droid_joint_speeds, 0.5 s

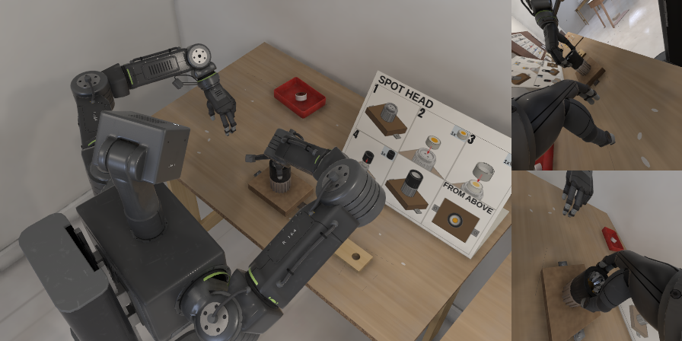R joints 121 6 -120 104 79 -34 62, 463 119 103, 0 0 -100, 68 74 0, 49, tips 13 9 104, 20 71 105, 4 70 105, -8 36 47, -18 35 42. L joints 85 77 -86 90 125 -80 -78, 449 368 78, -1 -1 -100, -4 100 -1, 64, tips 12 -1 105, 20 -77 105, 5 -78 105, -8 -34 55, -18 -33 50. Torso joints 650. Base. Camera -114 -587 1156, 37 53 -76, 78 -62 -5

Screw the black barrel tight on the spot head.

[-0.08, -0.10, 0.16, 0.00, -0.15, -0.60, 0.72, 0.58, 0.000, 0.000, 0.000, 0.000, 0.000, 0.000, 0.000, 0.000, 0.000, 0.000, 0.000, 0.000, 0.000, 0.000, 0.000, -0.09, 0.00, 0.11, 0.00, -0.02, -0.02, 0.02, 0.20, 0.000, 0.000, 0.000, 0.000, 0.000, 0.000, 0.000, 0.000, 0.000, 0.000, 0.000, 0.000, 0.000, 0.000, 0.000, -0.002, 0.000, 0.000, 0.000]
